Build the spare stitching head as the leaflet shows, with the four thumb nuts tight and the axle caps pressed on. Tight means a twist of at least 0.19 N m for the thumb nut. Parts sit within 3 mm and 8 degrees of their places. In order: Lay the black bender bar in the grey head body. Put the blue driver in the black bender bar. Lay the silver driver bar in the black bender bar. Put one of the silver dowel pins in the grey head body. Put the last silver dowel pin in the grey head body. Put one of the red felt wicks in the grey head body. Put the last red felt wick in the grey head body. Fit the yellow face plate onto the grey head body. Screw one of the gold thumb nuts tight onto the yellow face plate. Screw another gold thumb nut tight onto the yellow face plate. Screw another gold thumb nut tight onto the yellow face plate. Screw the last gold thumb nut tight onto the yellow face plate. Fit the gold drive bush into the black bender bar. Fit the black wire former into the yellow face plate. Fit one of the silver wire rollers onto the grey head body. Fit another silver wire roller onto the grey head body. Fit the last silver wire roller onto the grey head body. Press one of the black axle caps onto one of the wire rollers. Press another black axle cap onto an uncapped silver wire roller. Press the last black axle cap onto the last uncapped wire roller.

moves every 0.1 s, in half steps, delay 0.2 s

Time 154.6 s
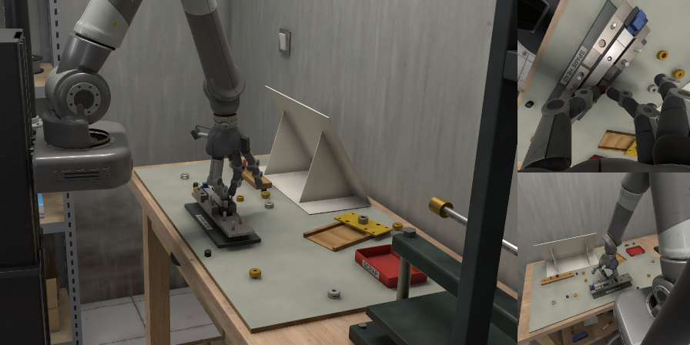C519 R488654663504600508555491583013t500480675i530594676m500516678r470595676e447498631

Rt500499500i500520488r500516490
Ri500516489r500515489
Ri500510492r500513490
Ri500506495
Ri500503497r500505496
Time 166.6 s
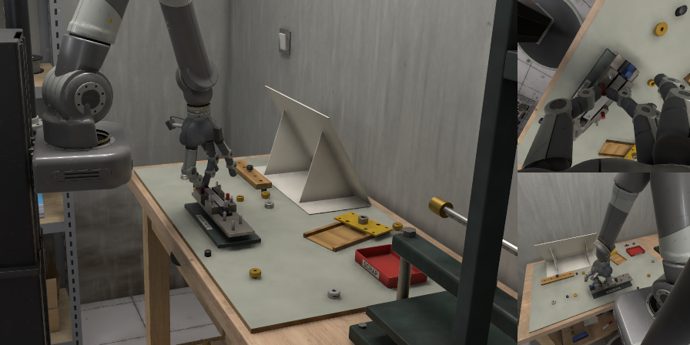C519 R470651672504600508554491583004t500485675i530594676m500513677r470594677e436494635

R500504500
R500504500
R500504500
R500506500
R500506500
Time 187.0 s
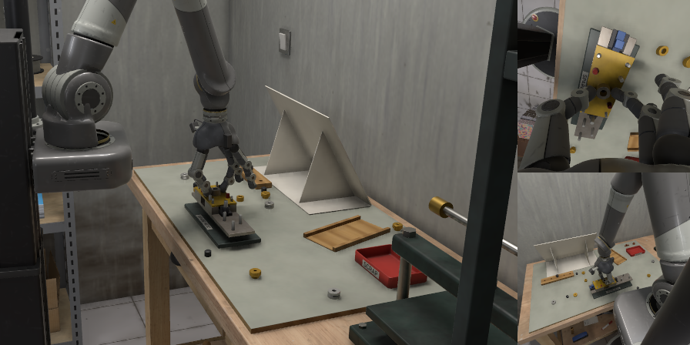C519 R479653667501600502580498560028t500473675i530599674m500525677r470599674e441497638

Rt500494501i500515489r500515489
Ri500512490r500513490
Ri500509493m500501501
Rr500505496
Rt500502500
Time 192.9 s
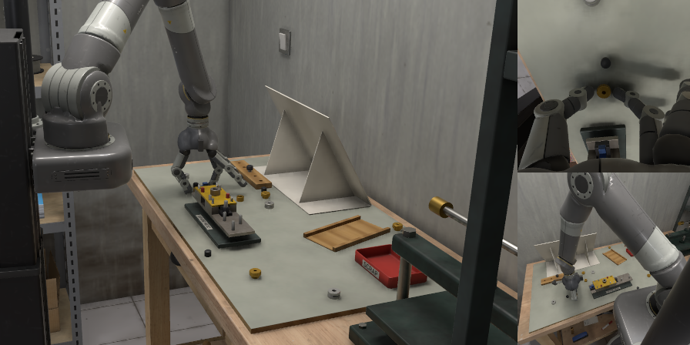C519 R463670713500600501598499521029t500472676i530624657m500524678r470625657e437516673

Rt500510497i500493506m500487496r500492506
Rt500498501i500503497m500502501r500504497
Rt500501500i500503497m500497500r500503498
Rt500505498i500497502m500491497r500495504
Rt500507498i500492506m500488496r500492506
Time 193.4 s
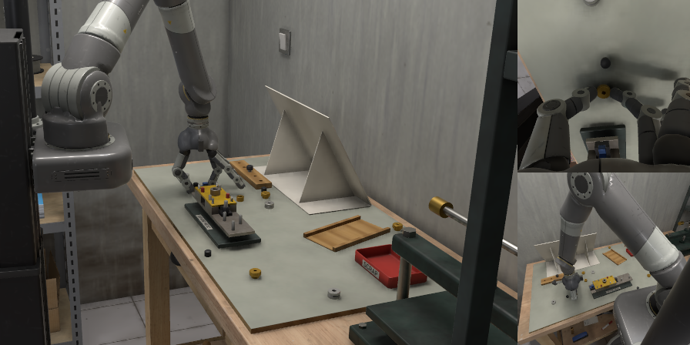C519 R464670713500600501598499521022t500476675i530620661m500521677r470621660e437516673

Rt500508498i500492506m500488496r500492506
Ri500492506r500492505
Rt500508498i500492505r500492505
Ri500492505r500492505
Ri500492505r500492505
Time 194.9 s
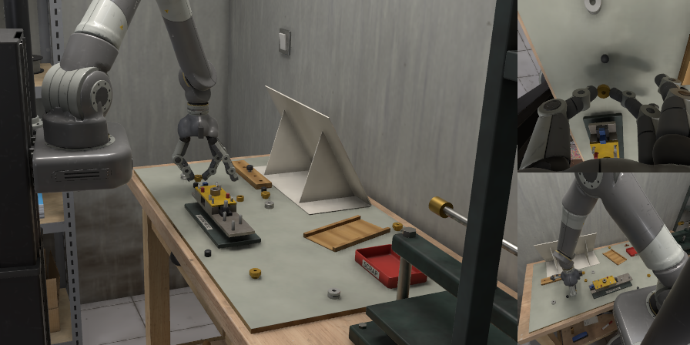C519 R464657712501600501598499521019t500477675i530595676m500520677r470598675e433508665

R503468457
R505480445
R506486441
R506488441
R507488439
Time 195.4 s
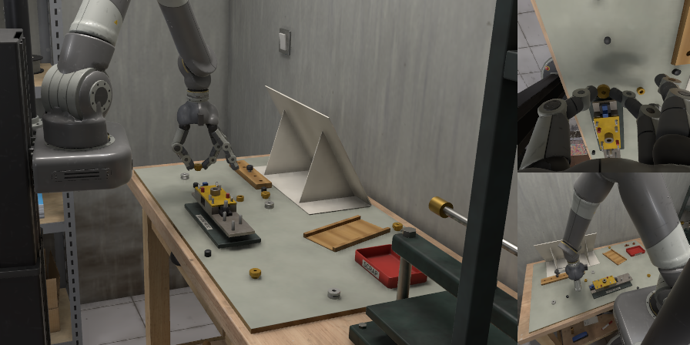C519 R465649701501600502598499521019t500477675i530595676m500520677r470598675e431500655

R507488439
R507490439
R505490442
R503492444
R505500455
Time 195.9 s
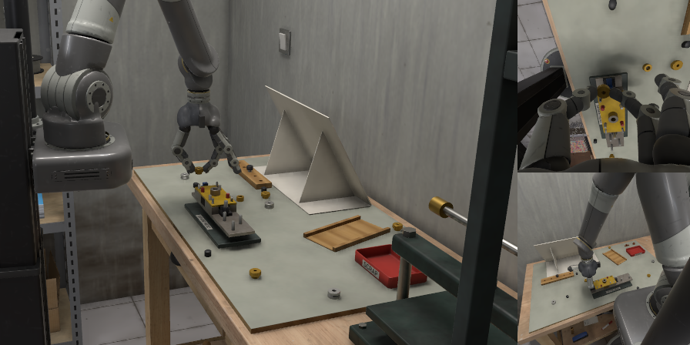C519 R466646686501600502598499521019t500477675i530595676m500520677r470598675e430496646

R505514471
R504518485
R501514496
R498508499
R498504499
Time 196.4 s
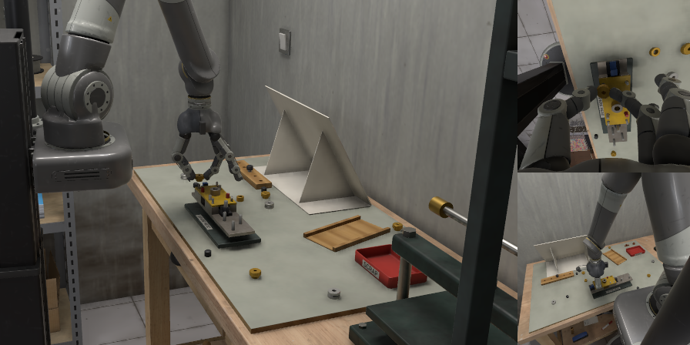C519 R467649677500600501598499521019t500477675i530595676m500519677r470598675e431495642

hold
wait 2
R500500500
R500502500
R501504498
R501504498
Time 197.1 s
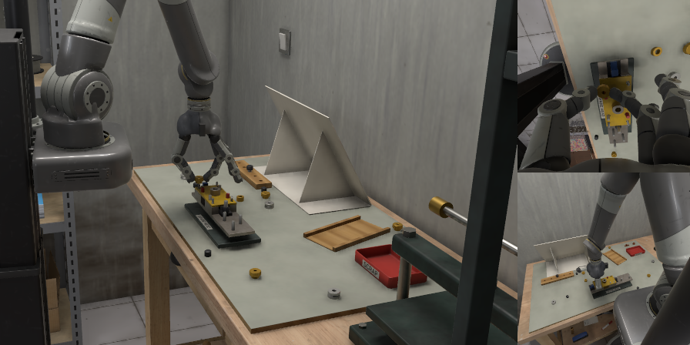C519 R467649677500600501598499521019t500477675i530595676m500519677r470598675e432495643

hold
R500502500
R500504500
R500504500
R500504500
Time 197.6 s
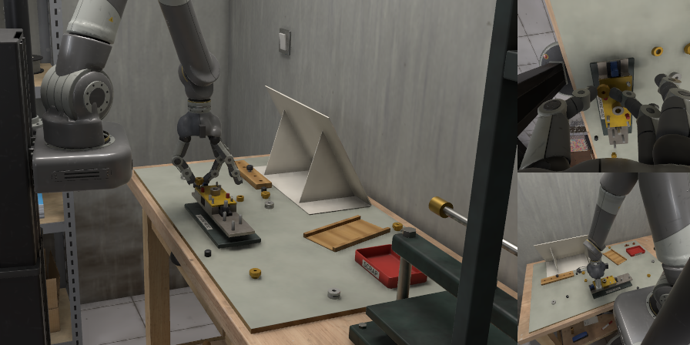C519 R467650677500600501598499521019t500477675i530595676m500519677r470598675e433496644

R500504500
R500504500
R500504500
R500504500
R501504498
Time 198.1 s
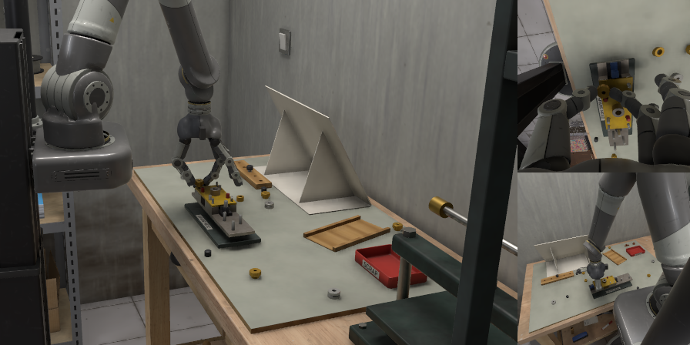C519 R467652677500600501598499521019t500477675i530595676m500519677r470598675e433497645

R501504498
R500500500
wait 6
Rt500507498m500491497r500499500
Rt500506498m500492497
Rt500505498r500499500
Rm500493498r500498501
hold
Rt500505499
hold
hold
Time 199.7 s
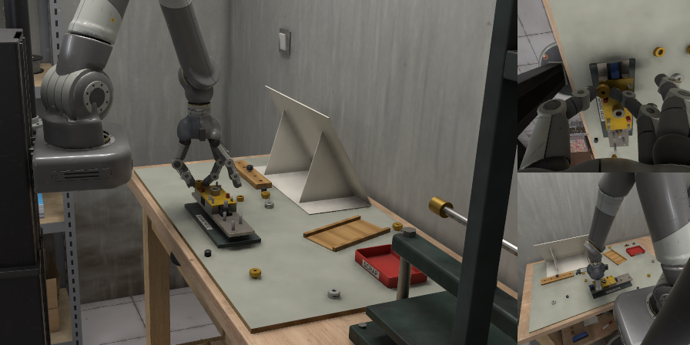C519 R467652677500600501598499521020t500476676i530595676m500520677r470595677e434497645

Rm500494498
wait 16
R501500498500506500500
R501500498500518500500
R500500500500528500500
R500500500500530500500
R500500500500530500500
R500500500500530500500
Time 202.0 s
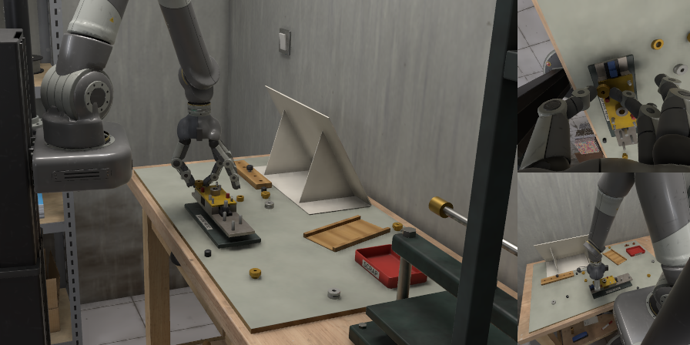C519 R467652677501600501600499506020t500476676i530595676m500520677r470595677e433497646

R500500500500530500500
R500500500500528500500
R500500500500528500500
R501500498500530500500
R500500500500530500500
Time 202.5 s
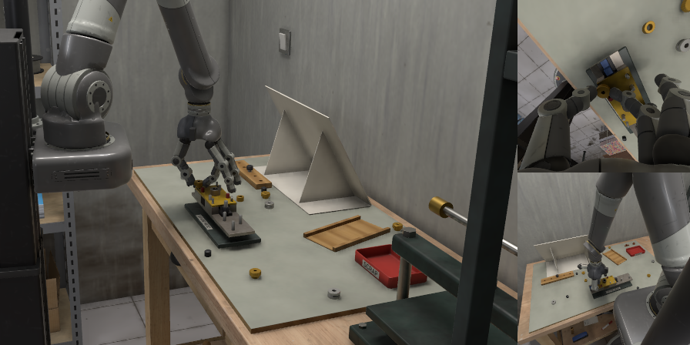C519 R466652676501600501597500474020t500476676i530595676m500520677r470595677e431497647

R500502500500530500500
R500500500500490500500
hold
hold
hold
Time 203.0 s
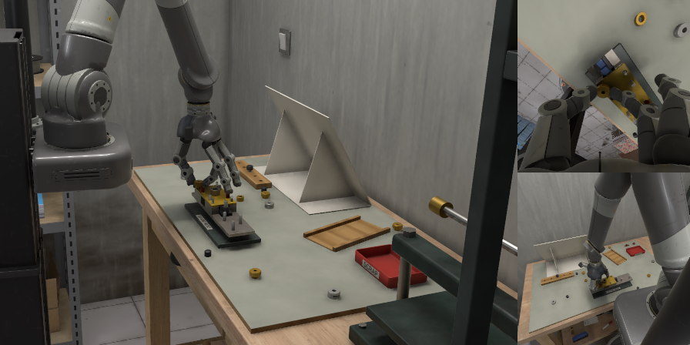C519 R466652676501600500594499467020t500476676i530595676m500520677r470596676e430497648

hold
R500500500500500500500t500503499m500497499r500499500
Rt500501500m500499500r500499500
Rt500499500m500501500r500501500
Rt500497500m500503500r500501500
Rt500496500m500504500
Rr500499500
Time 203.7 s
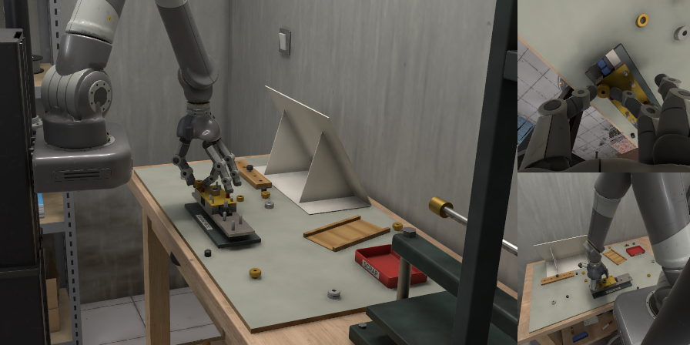C519 R466652676501600500594499467022t500475676i530595676m500521677r470597676e430497648

hold
hold
hold
Rr500499501
hold
hold
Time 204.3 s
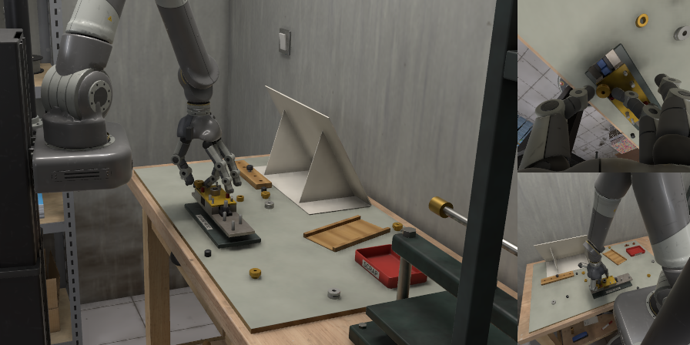C519 R466652676501600500594499467029t500472676i530595676m500525677r470596676e430497648

hold
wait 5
R500498500
hold
hold
hold
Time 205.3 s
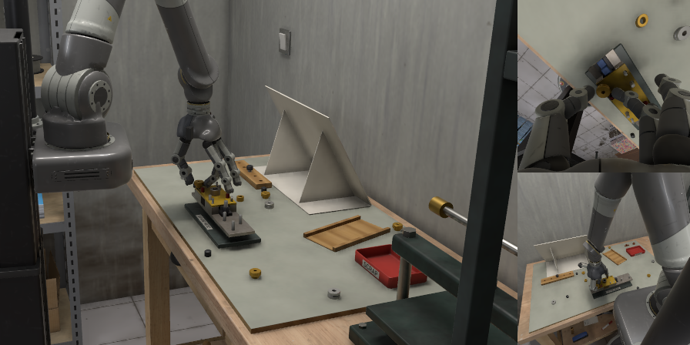C519 R466652676501600500594499467029t500472676i530595676m500525677r470596676e430497648

R500500500500486500500
R500500500500462500500
R501500498500446500500t500499500i500504498r500504498
R501500498500440500500i500515492m500501500r500515491
R500500500500440500500i500517491m500502501r500517490
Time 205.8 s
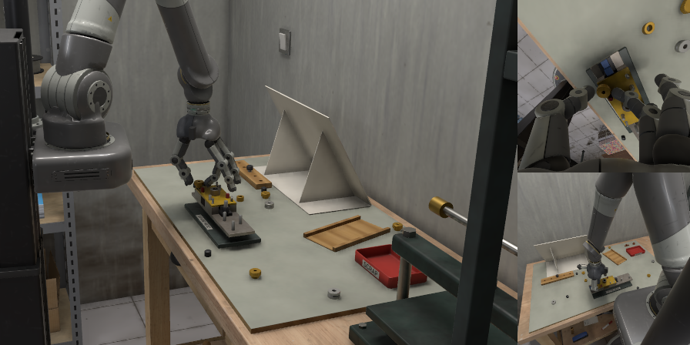C519 R467652677501600500600499492029t500472676i530595676m500525677r470596676e431497647

R500500500500442500500i500516490r500516490
R501500498500442500500i500514490r500515489
R501500498500442500500i500512491m500501500r500511491
R498500499500442500500i500509493
R498500499499456502500r500504497
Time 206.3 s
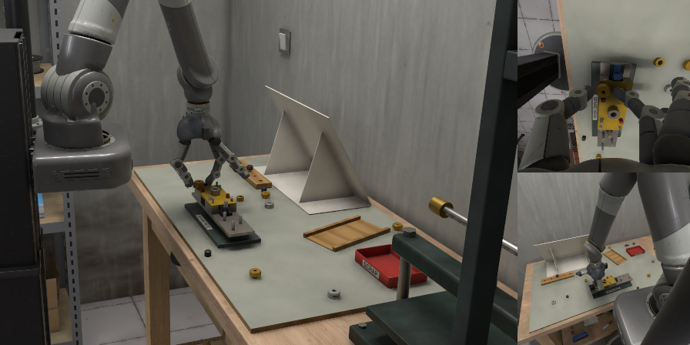C519 R468652677501600501590498543032t500471676i530618662m500526678r470619662e434497644

R500500500499480502500
Rr500501499
hold
hold
hold
hold
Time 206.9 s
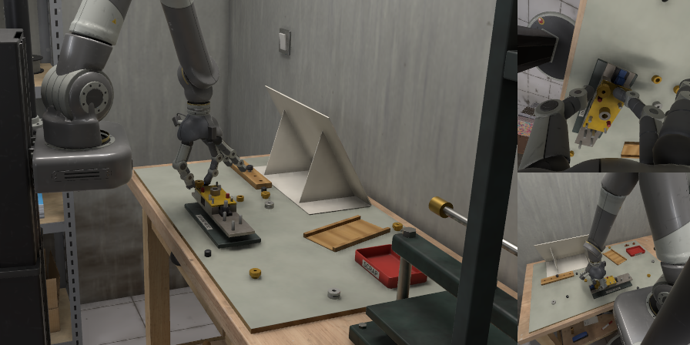C519 R468652678500600501576499565032t500471676i530624657m500527678r470624657e436497642

hold
Rt500506500m500495500
hold
Rm500495500
Rt500506500m500494500
Rt500502500m500495500
Rt500502499m500497499
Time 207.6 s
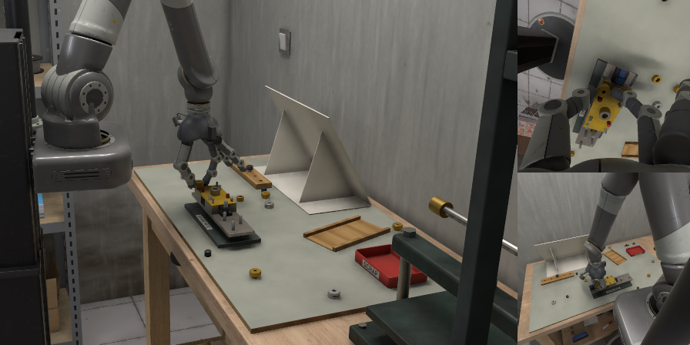C519 R468652678500600501576499565021t500477676i530624657m500521679r470624657e436497642

Rt500504498i500497502m500493497r500496503
Rt500506497i500493506m500491496r500493506
Ri500493506r500492506
Rt500507498i500492506m500491497r500492506
Ri500492506r500492506
Ri500492506r500492505
Ri500492505r500492505
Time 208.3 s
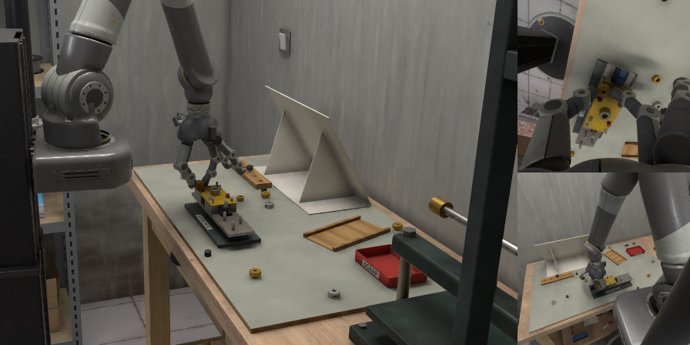C519 R468652678500600501576499565019t500477676i530615665m500520678r470615664e436497642

Ri500492505r500492505
Ri500493504r500492505
Ri500493504r500492504
Rr500491504
hold
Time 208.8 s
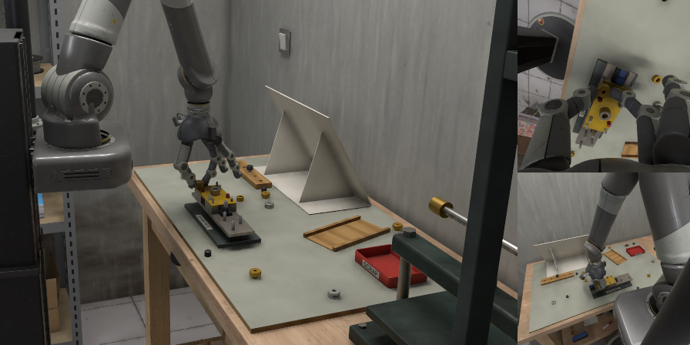C519 R468652678500600501576499565019t500477676i530604672m500520678r470602672e436497642

Ri500497501r500496502
hold
hold
Ri500497501
hold
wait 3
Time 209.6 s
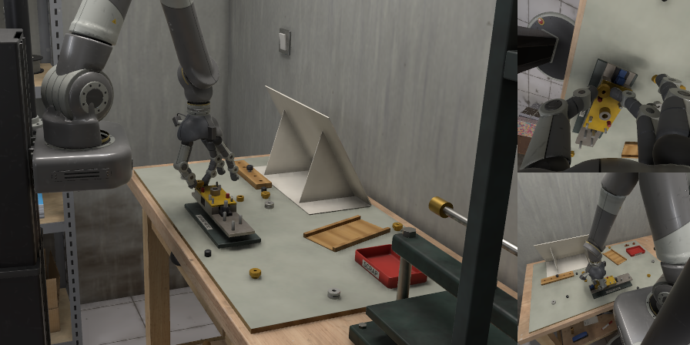C519 R468652678500600501576499565019t500477676i530595676m500520678r470594676e436497642

R500498500500504500500
R500498500500512500500
R500500500500520500500
R500500500500522500500
R500498500500520500500
R500498500500520500500
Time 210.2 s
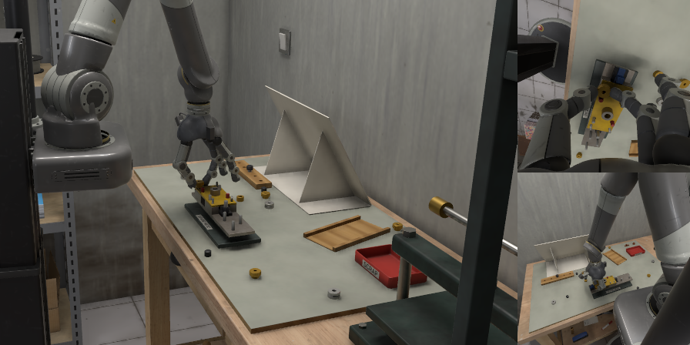C519 R468652678501600501584499555019t500477676i530595676m500520678r470594676e435497643

R500500500501520498500
R500500500501522498500
R502498501500522500500
R500498500500520500500
R501500498500520500500
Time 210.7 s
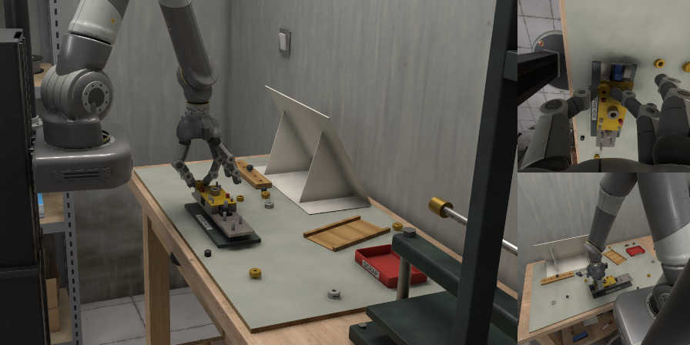C519 R467652677501600501593499536019t500477676i530595676m500520678r470594676e434497644

R500500500500520500500
R500498500500520500500
R500498500500522500500
R500500500500522500500
R500500500500520500500
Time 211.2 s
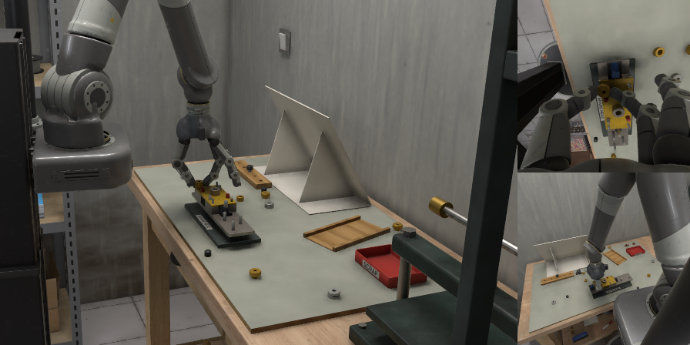C519 R467652677501600501598499519019t500477676i530595676m500520678r470594676e433497645

R500498500500520500500
R500498500500520500500
R502500501500520500500
R502500501500520500500
R501498498500522500500
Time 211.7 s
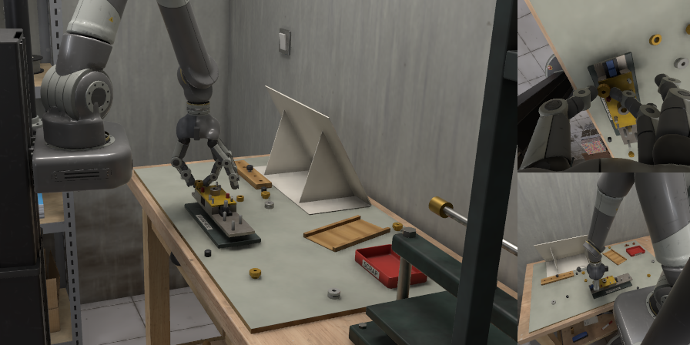C519 R467652677501600500600499497019t500477676i530595676m500520678r470594676e432497646

R500498500500522500500
R500500500500520500500
R501500498500520500500
R500498500500516500500
hold
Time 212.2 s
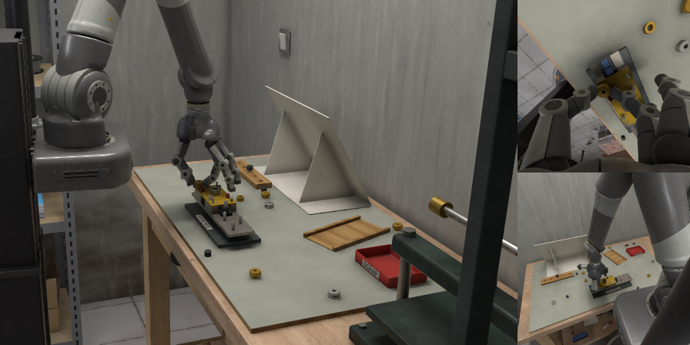C519 R466652676501600500598499479019t500477676i530595676m500520678r470594676e431497647

hold
R500500500500506500500
R500500500500532500500
R500500500500558500500
R500500500500570500500
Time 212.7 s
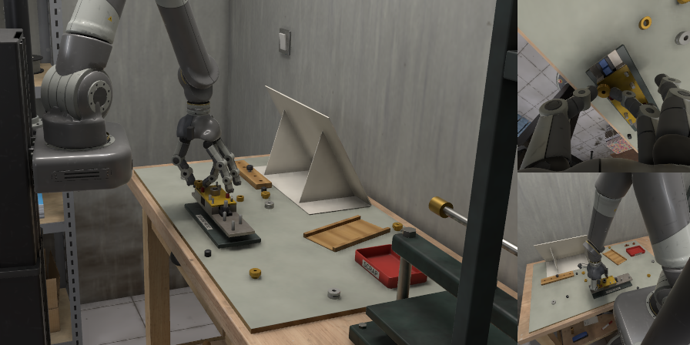C519 R466652676501600500595499468019t500477676i530595676m500520678r470595676e430497648

R502498501500572500500
R500500500500572500500
R498500499500572500500
R494502495499572502500
R497502500500572500500
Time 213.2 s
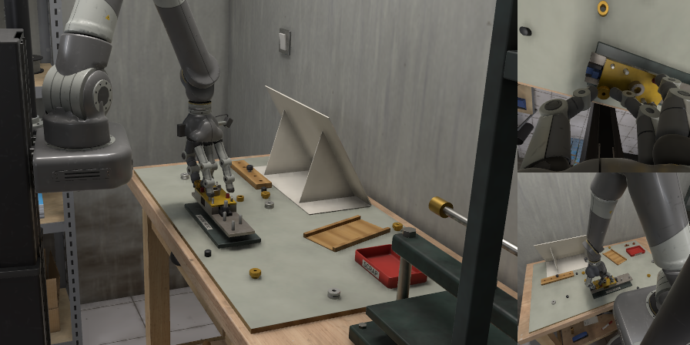C519 R465651677501600500548499412019t500477676i530595676m500520678r470595676e425498652

R499502502500572500500
R499502502500572500500
R499500502499570502500
R499500502500570503500
R500502500500572500500
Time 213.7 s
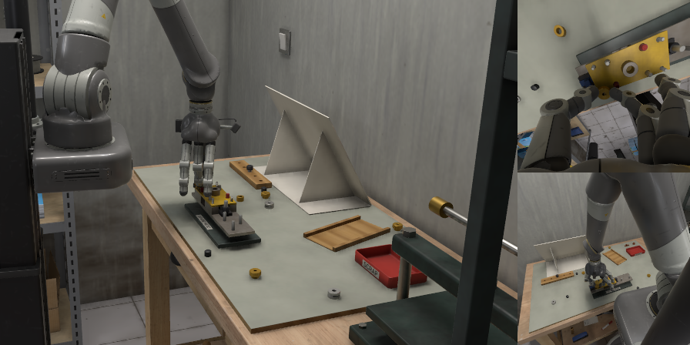C519 R464651678500600498480498402018t500479675i530595676m500521678r470595676e420499657

R500500500500572500500t500503499
R500500500500570500500
R500500500500572500500
R500500500500572500500
R502502501500570500500
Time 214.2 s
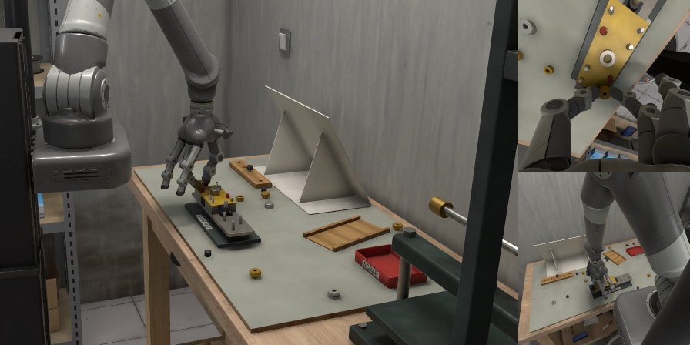C519 R464651679499600499421498438018t500480675i530595676m500522678r470595676e415501661

R500502500500564500500
R500500500500558500500
R503500500500556500500
R501500498498550499500
R501500498498534499500
